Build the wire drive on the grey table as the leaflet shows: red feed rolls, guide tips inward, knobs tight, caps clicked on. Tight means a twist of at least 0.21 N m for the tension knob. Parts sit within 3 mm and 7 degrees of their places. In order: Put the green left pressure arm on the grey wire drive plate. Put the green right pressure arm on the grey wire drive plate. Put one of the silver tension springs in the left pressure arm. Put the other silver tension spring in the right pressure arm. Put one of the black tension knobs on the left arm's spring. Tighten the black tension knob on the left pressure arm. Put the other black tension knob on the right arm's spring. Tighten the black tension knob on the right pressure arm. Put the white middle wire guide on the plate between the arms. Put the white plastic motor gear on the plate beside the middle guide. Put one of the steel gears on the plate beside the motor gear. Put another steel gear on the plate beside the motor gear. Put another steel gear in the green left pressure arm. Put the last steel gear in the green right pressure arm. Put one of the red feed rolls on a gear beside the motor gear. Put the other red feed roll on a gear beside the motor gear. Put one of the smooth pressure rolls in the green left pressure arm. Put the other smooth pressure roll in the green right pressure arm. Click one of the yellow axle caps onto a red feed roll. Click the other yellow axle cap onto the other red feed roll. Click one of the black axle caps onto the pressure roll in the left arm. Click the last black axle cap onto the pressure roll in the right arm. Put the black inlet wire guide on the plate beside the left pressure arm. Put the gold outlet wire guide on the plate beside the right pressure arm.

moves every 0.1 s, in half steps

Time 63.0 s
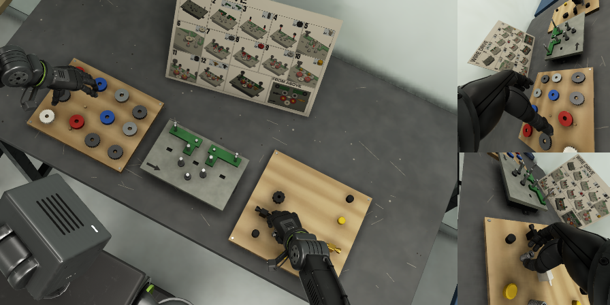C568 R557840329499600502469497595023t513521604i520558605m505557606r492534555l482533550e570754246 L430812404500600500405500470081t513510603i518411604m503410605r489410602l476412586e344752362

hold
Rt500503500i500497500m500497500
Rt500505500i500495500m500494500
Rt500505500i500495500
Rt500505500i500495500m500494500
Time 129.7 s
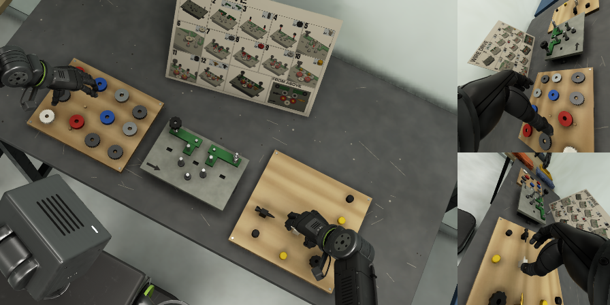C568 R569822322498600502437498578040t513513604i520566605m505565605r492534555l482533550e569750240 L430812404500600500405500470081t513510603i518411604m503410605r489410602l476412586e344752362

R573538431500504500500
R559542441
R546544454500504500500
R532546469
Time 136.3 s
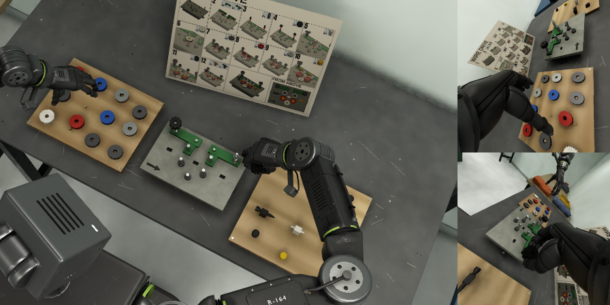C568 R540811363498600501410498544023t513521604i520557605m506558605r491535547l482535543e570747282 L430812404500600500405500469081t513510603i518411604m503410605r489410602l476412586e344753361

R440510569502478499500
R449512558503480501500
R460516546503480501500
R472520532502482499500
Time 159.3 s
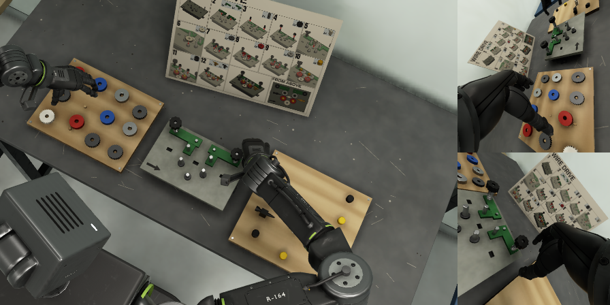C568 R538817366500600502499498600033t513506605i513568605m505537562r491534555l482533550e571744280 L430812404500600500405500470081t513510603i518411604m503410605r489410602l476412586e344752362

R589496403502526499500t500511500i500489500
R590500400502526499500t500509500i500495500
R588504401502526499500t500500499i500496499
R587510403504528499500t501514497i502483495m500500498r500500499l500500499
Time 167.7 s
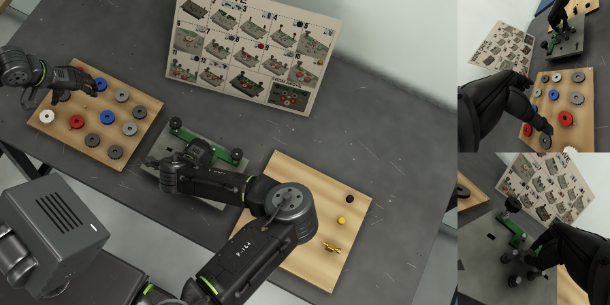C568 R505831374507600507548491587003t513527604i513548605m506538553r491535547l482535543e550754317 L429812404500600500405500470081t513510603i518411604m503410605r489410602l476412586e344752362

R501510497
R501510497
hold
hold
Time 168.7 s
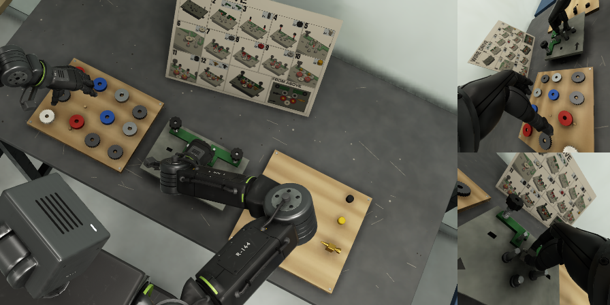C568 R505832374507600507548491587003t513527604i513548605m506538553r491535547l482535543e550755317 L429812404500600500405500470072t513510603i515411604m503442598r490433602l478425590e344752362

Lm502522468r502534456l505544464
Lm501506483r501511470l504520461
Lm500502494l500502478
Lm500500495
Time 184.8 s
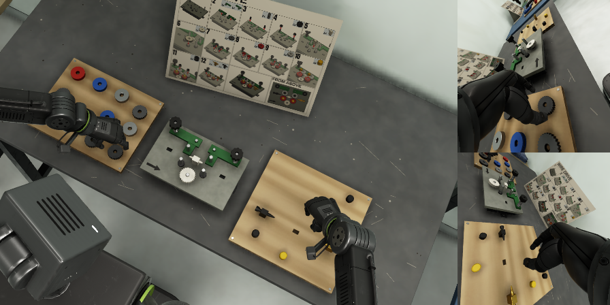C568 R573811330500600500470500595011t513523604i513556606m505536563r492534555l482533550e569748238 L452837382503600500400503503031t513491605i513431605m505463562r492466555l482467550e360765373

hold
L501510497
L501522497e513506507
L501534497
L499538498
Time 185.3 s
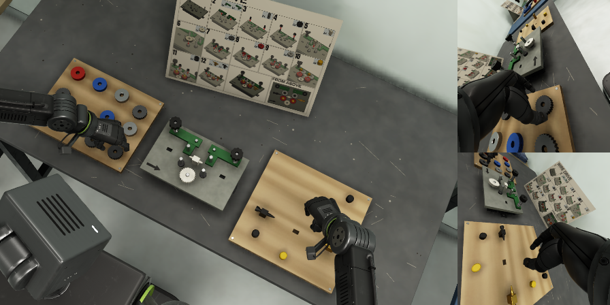C568 R573811330500600500470500595011t513523604i513556606m505536563r492534555l482533550e569748238 L452840382503600500400503503031t513491605i513431605m505463562r492466555l482467550e361766374

L498532501
L497522499
L497512499
hold
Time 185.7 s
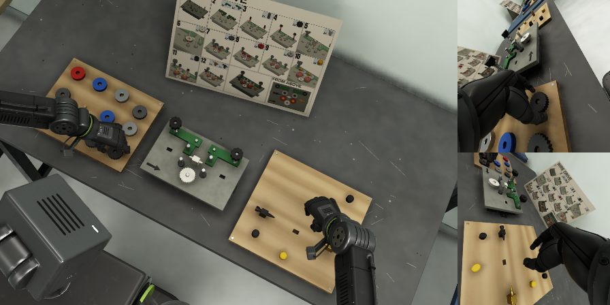C568 R573811330500600500470500595011t513523604i513556606m505536563r492534555l482533550e569748238 L452845382503600500400503503031t513491605i513431605m505463562r492466555l482467550e363768374

hold
Lt500497500i500502500
Lt500492500i500508500
Lt500498500i500503500
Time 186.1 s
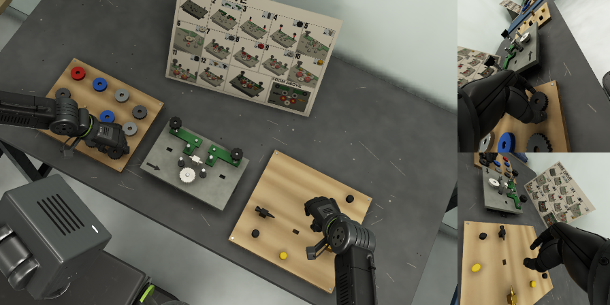C568 R573811330500600500470500595011t513523604i513556606m505536563r492534555l482533550e569748238 L452845382503600500400503503025t513487605i513435606m505463562r492466555l482467550e363768374

Lt500494499i500505499m500500499r500500499l500500499
Lt501489498i501510498m500500497r500500498l500500498
Lt501486498i501513498r500500497l501500498
Li501512498m500500497l501499498
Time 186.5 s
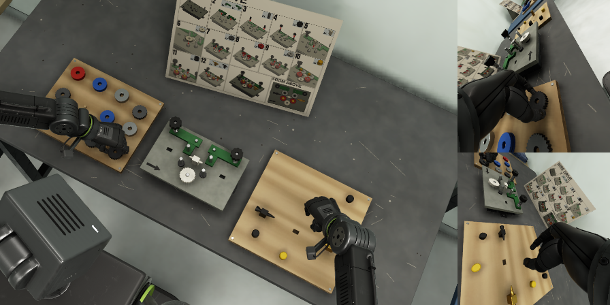C568 R573811330500600500470500595011t513523604i513556606m505536563r492534555l482533550e569748238 L452845382503600500400503503021t513484604i513438605m505463559r492467553l482467548e363768374

Lt500487498i501513498m500500497r500500498l501499498
Lt500486497r500500498l500500498
Lm500500497r500500498l500500498
Lr500500498l500500498
hold
Lt501487498m500500498r500499498l500499498
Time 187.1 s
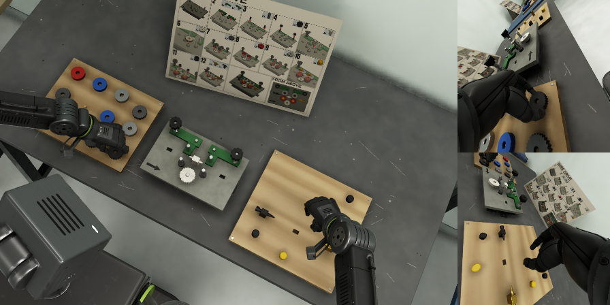C568 R573811330500600500470500595011t513523604i513556606m505536563r492534555l482533550e569748238 L452845382503600500400503503020t512483604i512438605m505463555r492467550l482467545e363768374

L499490498
L499474498
L501448497500504500500
L505420496500508500500t501487497m500499499r500499499l500499499
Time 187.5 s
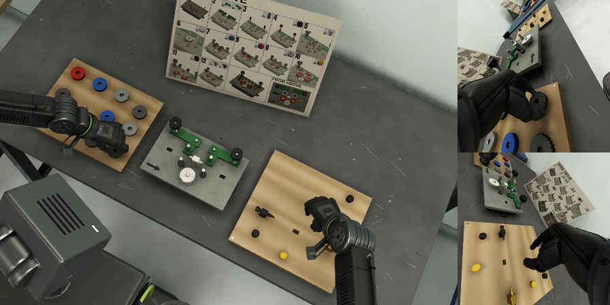C568 R573811330500600500470500595011t513523604i513556606m505536563r492534555l482533550e569748238 L453842382503600500400503504020t512483605i512438605m505463553r492466548l482466543e362767374

L519400494500514500500
L539392490500516500500
L564402484500516500500
L588420479500516500500e572482542
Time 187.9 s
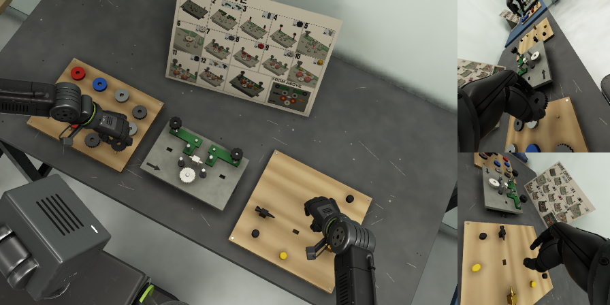C568 R573811330500600500470500595011t513523604i513556606m505536563r492534555l482533550e569748238 L458825381503600500401503512021t512483604i512438605m505462552r492465547l482465542e363762376

L605446475500516500500
L614468475500518500500
L613486473500518500500
L605494475499516498500
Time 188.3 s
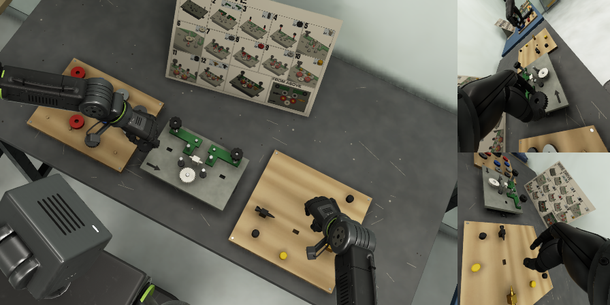C568 R573811330500600500470500595011t513523604i513556606m505536563r492534555l482533550e569748238 L476818377502600499402502521021t512483604i512438605m505462552r492465547l482465542e380761383

L593502477499516498500
L581506479501516497500
L566510483501516497500e578510507
L552516486501516497500
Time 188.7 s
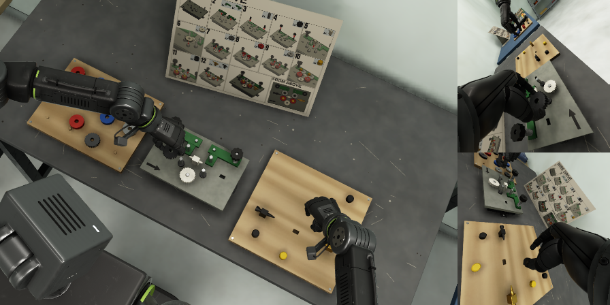C568 R573811330500600500470500595011t513523604i513556606m505536563r492534555l482533550e568748238 L491819374502600499405502531021t512483604i512438605m505462552r492465547l482465542e395764386

L535518491500512500500
L517522495500508500500
L505518496
L497514499
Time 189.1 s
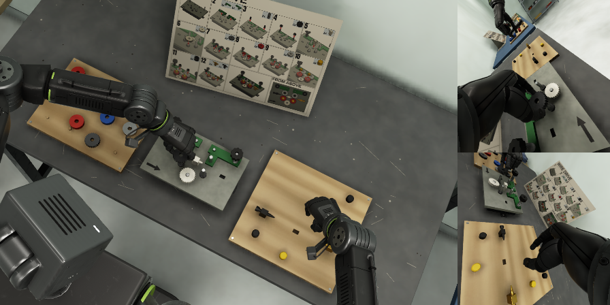C568 R573811330500600500470500595011t513523604i513556606m505536563r492534555l482533550e568748238 L496823373502600499407502536021t512483604i512438605m505462552r492465547l482465542e401765386

hold
hold
L497500499
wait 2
L497502499
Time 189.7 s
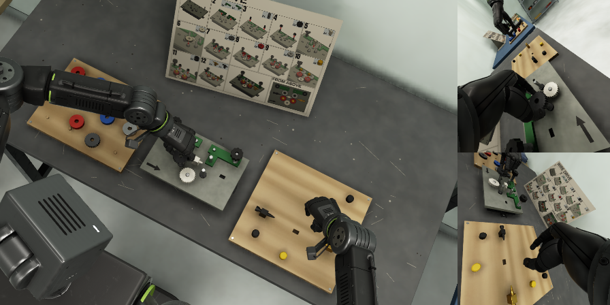C568 R573811330500600500470500595011t513523604i513556606m505536563r492534555l482533550e568748238 L496824373502600499407502536021t512483604i512438605m505462552r492465547l482465542e401766386

L499506498
L499510498
L499510498
L497512499
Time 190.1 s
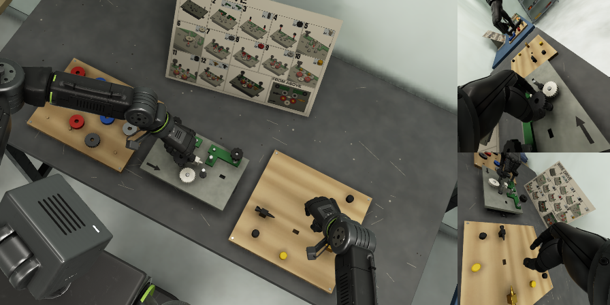C568 R573811330500600500470500595011t513523604i513556606m505536563r492534555l482533550e568748238 L496825372502600499407502536021t512483604i512438605m505462552r492465547l482465542e401767385

L497512499
L497512499
L497512499
L497512499
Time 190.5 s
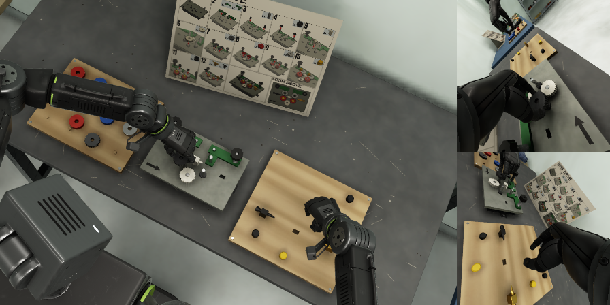C568 R573811330500600500470500595011t513523604i513556606m505536563r492534555l482533550e568748238 L496828372502600499407502536021t513483604i512438605m505462552r492465547l482465542e402768385

L497512499
L497512499
L497512499
L497512499
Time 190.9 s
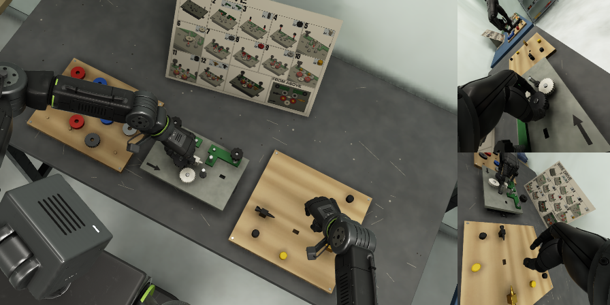C568 R573811330500600500470500595011t513523604i513556606m505536563r492534555l482533550e568748238 L496830372502600499407502536021t513483604i512438605m505462552r492465547l482465542e402769385

L497512499
L497512499501500497500
L497514499
L498514501
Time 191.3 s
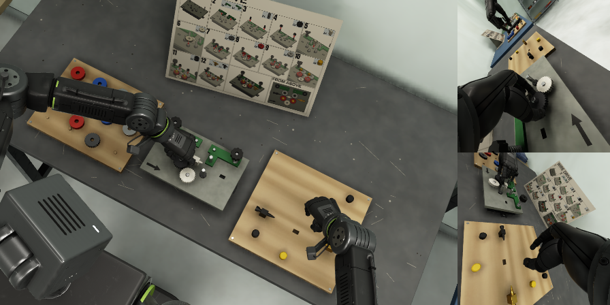C568 R573811330500600500470500595011t513523604i513556606m505536563r492534555l482533550e568748238 L496832372503600499407503536021t513483604i512438605m505462552r492465547l482465542e402771384

L498514501
L497510499
hold
L497498499
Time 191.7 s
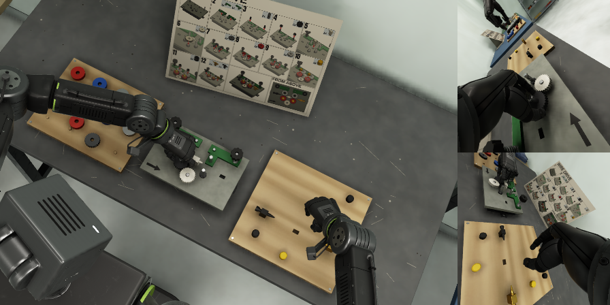C568 R573811330500600500470500595011t513523604i513556606m505536563r492534555l482533550e568748238 L496834372503600499407503536021t513483604i512438605m505462552r492465547l482465542e402772384

hold
hold
Lt499487498i502513497r500499499
hold
hold
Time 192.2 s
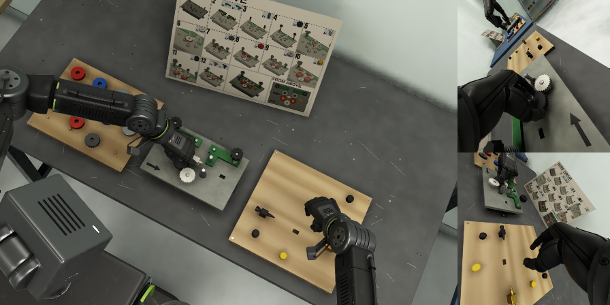C568 R573811330500600500470500595011t513523604i513556606m505536563r492534555l482533550e568748238 L496834372503600499407503536021t512484605i513439605m505462552r492464547l482465542e402772384

hold
Lt500494499i500506499
Lt501500500i500499500
Lt500501500i500499500
Lt500501500i500499500
Lt500502500i500498500
Lt500503500i500497500
Lt500503500i500497500
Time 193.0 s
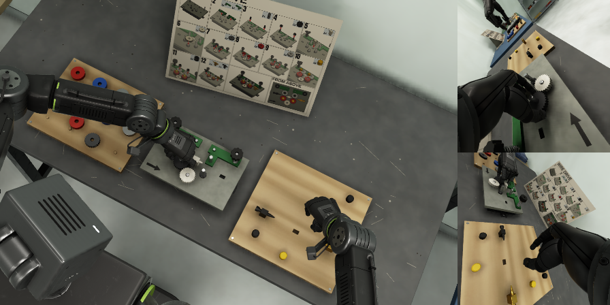C568 R573811330500600500470500595011t513523604i513556606m505536563r492534555l482533550e568748238 L496834372503600499407503536026t512487605i513435605m505462552r492464547l482465542e402772384

Lm500501504r500501501l500500502
Lm500500505r500502505l500501503
Lm500500505r500501504l501502505
L497488499m500500505r499499504l500501503
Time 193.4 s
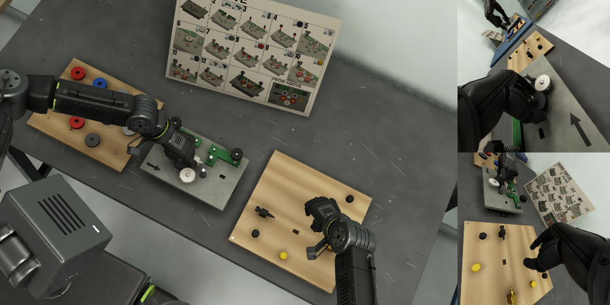C568 R573811330500600500470500595011t513523604i513556606m505536563r492534555l482533550e568748238 L496834372503600499407503536029t512489605i513433605m505462557r492466550l482466546e402772384

L497468499m500501504r500501504l501502503
L492442507500496500500t501502500i500497500m500501503r500501504
L481416521500492500500m500501502l501501502
L462416546500486500500t500502500l500500501
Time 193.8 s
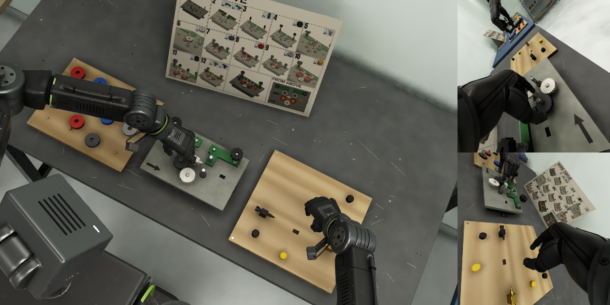C568 R573811330500600500470500595011t513523604i513556606m505536563r492534555l482533550e568748238 L495826374503600500406503534030t513490605i513431605m505464562r492466555l483468549e400768385

L443430571500484500500m500500501
L426454592498484501500l500499501
L417476604498484501500e431478494
L413494609500484500500
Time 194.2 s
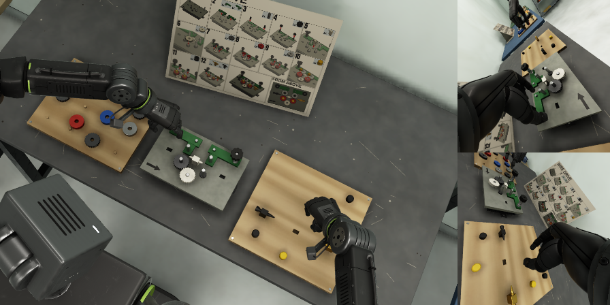C568 R573811330500600500470500595011t513523604i513556606m505536563r492534555l482533550e568748238 L487817385503600500404503527032t513491605i513430605m505464562r492466555l482467550e389763385

L415508609500484500500
L421526601501484502500
L430542589501484502500
L444558568501484502500
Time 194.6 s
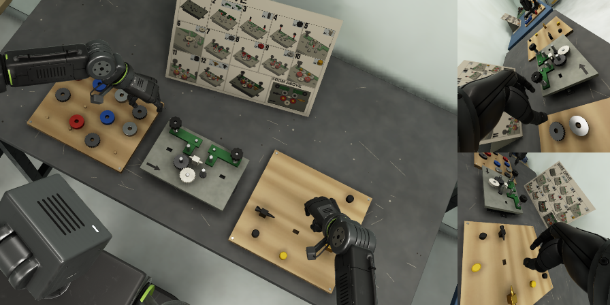C568 R573811330500600500470500595011t513523604i513556606m505536563r492534555l482533550e568748238 L472820404503600499401503517032t512491605i513430605m505464563r492466555l482467550e381764383

L459568551502484499500
L474568529502484499500
L484564516502484499500
L492550507500486500500e505516496
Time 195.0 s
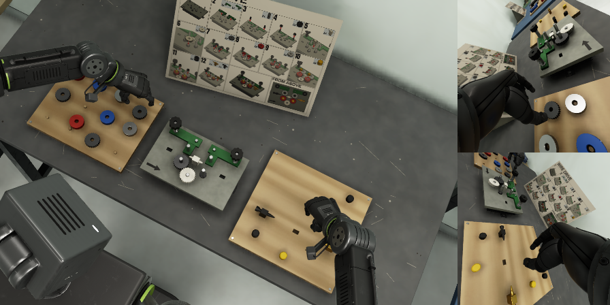C568 R573811330500600500470500595011t513523604i513556606m505536563r492534555l482533550e568748238 L467831411503600500400503508032t512491605i513430605m505464563r492466555l482467550e379768381

L496538501e508510499
L498526501
L497516499
L497508499
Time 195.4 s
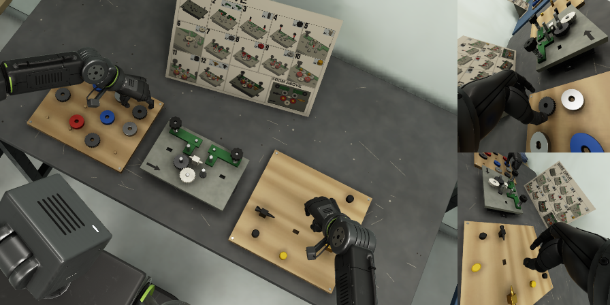C568 R573811330500600500470500595011t513523604i513556606m505536563r492534555l482533550e568748238 L467837412503600499400503504032t512491605i513430605m505464563r492466555l482467550e380770381

hold
hold
L499500498
L499510498
L499522498
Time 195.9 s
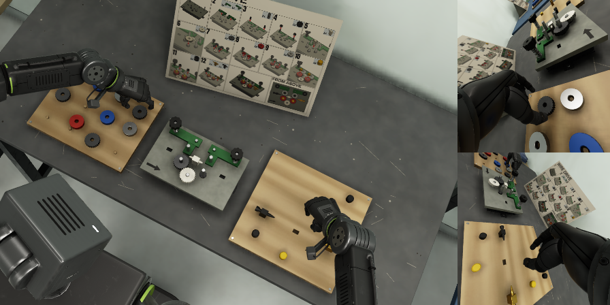C568 R573811330500600500470500595011t513523604i513556606m505536563r492534555l482533550e568748238 L467838412503600500400503504032t512491605i513430605m505464563r492466555l482467550e381770381

L497532499
L497536499
L497532499
L497522499
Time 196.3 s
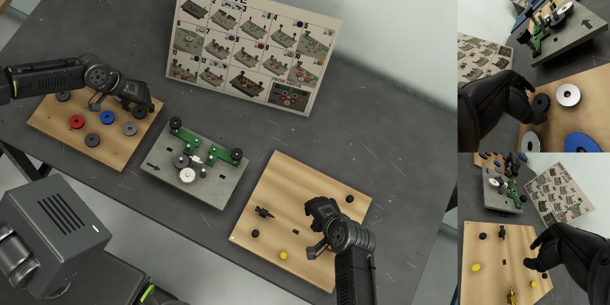C568 R573811330500600500470500595011t513523604i513556606m505536563r492534555l482533550e568748238 L467843412503600499400503504032t512491605i513430605m505464563r492466555l482467550e382773381

hold
L497504499
hold
Lt500498500i500503500
L499500498t500492500i500508500
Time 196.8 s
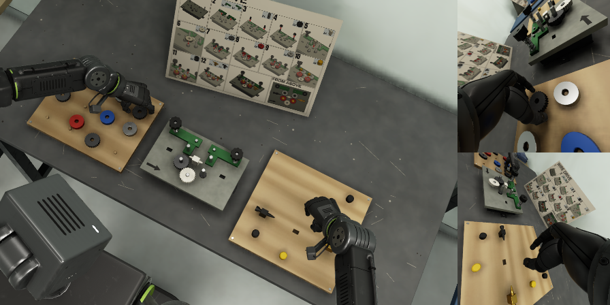C568 R573811330500600500470500595011t513523604i513556606m505536563r492534555l482533550e568748238 L466845412503600500400503504031t512491605i513431605m505464563r492466555l482467550e382774380

Lt500495500i500506500
Lt500494499i500505499m500500499l500500499
Lt501489498i501509498m500500497r500500498l500500498
Lt501485498i501513498
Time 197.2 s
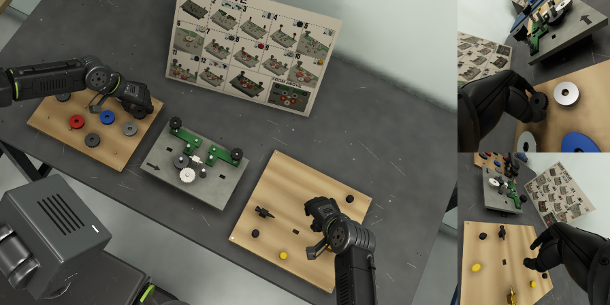C568 R573811330500600500470500595011t513523604i513556606m505536563r492534555l482533550e568748238 L467845412503600500400503504022t513485604i513438605m505464561r492466555l482467549e383774380

Lt501487498m500500497r500500497l501500498
Lt501486498i501512498m500500497l501500498
L497500499i502513497r500500498
Lm500500497r500500498l500500498
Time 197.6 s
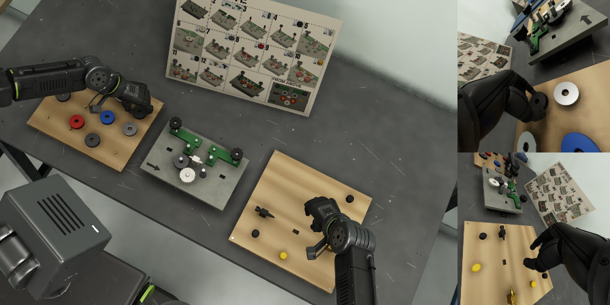C568 R573811330500600500470500595011t513523604i513556606m505536563r492534555l482533550e568748238 L467845412503600500400503504020t513484604i513439605m505463557r492466552l483467547e383774380

Lr500500498
hold
Lm500500498r500500498l500500498
L497490499
L497474499
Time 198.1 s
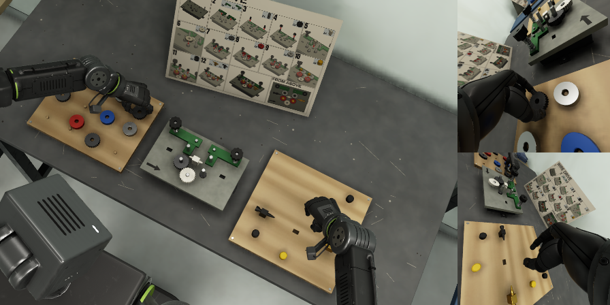C568 R573811330500600500470500595011t513523604i513556606m505536563r492534555l482533550e568748238 L466845411503600500400503504020t512484604i513439605m505463554r492466549l482467544e382774380

L501448496502504499500t501486497m500499499r500499499l500499499
L504420492500510500500
L513400481500516500500e493454513
L528390468500518500500
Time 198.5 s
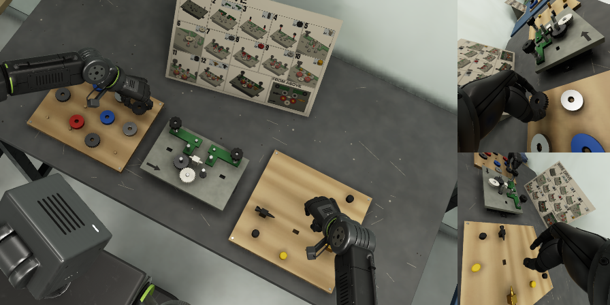C568 R573811330500600500470500595011t513523604i513556606m505536563r492534555l482533550e568748238 L467834411503600500400503508021t512484604i513439605m505462553r492466548l482466543e380769381

L544396453500518500500m500500499r499499499l500499499
L559412435500520500500
L570432421500520500500
L579452412498520501500
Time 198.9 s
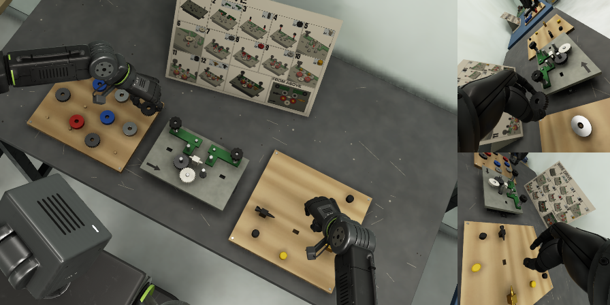C568 R573811330500600500470500595011t513523604i513556606m505536563r492534555l482533550e568748238 L474820403503600500402503517021t512484604i513439605m505462552r491465547l482465543e383763384

L582468409498520501500e566490515
L586482406498520501500e573494513
L584492406500520500500e578500509
L584498406499520498500e583504505
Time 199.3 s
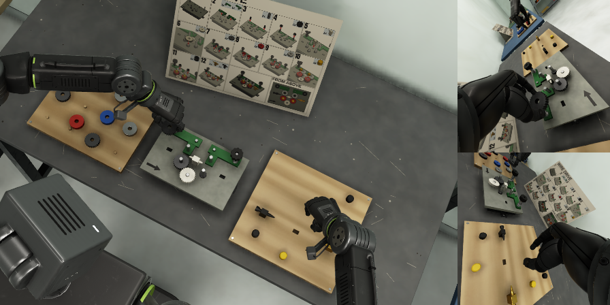C568 R573811330500600500470500595011t513523604i513556606m505536563r492534555l482533550e568748238 L489815388502600499404502529021t512484604i513439605m505462552r491465547l482465542e395762386

L579504410499520498500
L573506418499518498500
L563510428500518500500
L554514439500518500500t503486497r500499500
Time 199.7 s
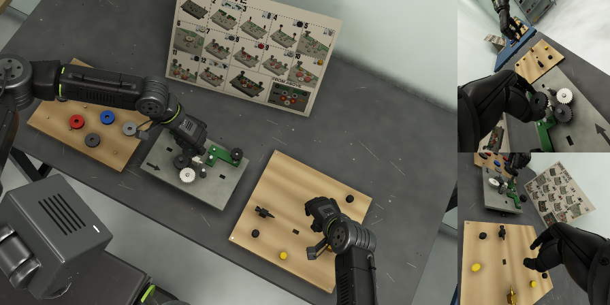C568 R573811330500600500470500595011t513523604i513556606m505536563r492534555l482533550e568748238 L502816374502600499408502539021t512484604i513439605m505462552r491465547l482465542e408764386

L541520449499520498500
L530526463499520498500
L519528475501516497500
L508526487
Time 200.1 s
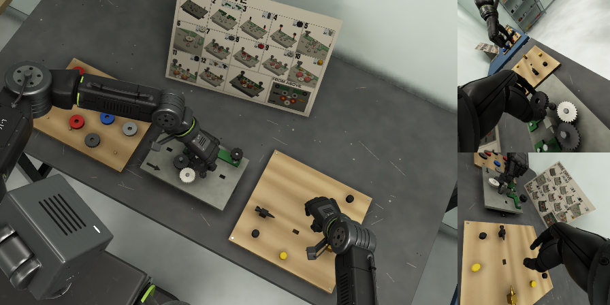C568 R573811330500600500470500595011t513523604i513556606m505536563r492534555l482533550e568748238 L510821366502600499413502550021t514484604i513439605m505462552r491464547l482465542e416767384

L502520493
L497514497500502500500t500486497i501513497
hold
hold
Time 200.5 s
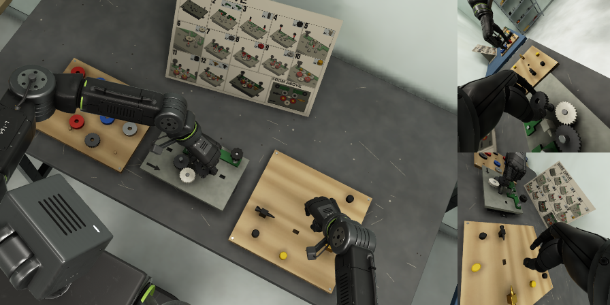C568 R573811330500600500470500595011t513523604i513556606m505536563r492534555l482533550e568748238 L510824365502600499414502552021t513484604i513439605m505462552r491464547l482465542e417769383

L497500499
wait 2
L498500501
L498504501499498498500
L498508501
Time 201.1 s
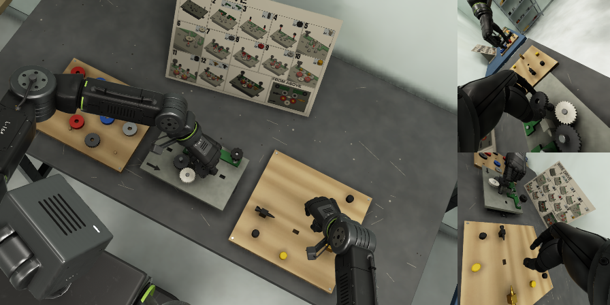C568 R573811330500600500470500595011t513523604i513556606m505536563r492534555l482533550e568748238 L510824365502600499414502552021t513484604i513439605m505462552r491464547l482465542e417769383

L498510501
L497512499
L497512499
L497512499
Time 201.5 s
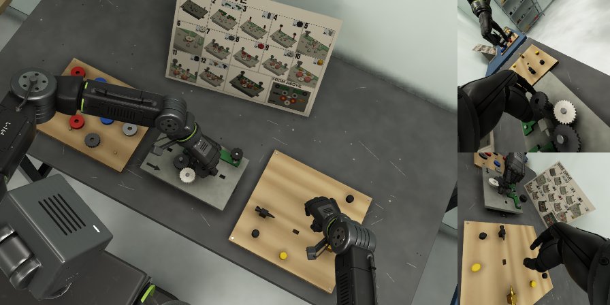C568 R573811330500600500470500595011t513523604i513556606m505536563r492534555l482533550e568748238 L510826365503600499414503551021t513484604i513439605m505462552r491464547l482465542e417771383

L497512499
L497512499
L497512499
L497512499
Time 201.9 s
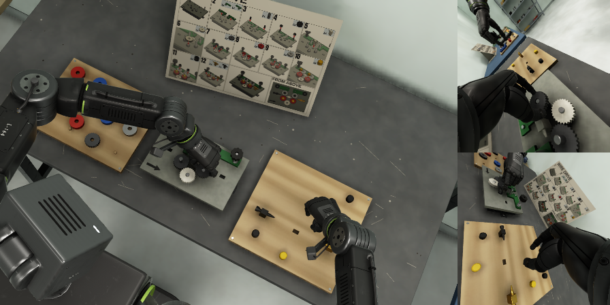C568 R573811330500600500470500595011t513523604i513556606m505536563r492534555l482533550e568748238 L511829365503600499414503551021t513484604i513439605m505462552r491464547l482465542e418772382

L497512499e506502498
L497512499e506502498
L497512499e506502498
L497512499
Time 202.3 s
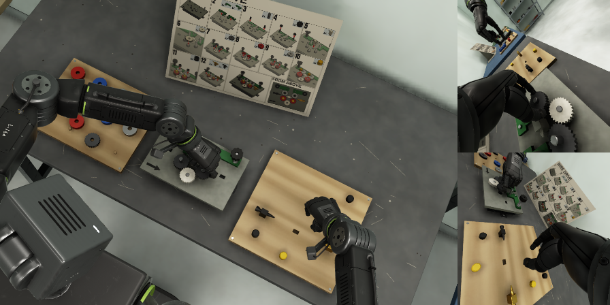C568 R573811330500600500470500595011t513523604i513556606m505536563r492534555l482533550e568748238 L511831365503600499414503551021t513484604i513439605m505462552r491464547l482465542e418772382

L497512499
L497514499
L498514501
L498510501
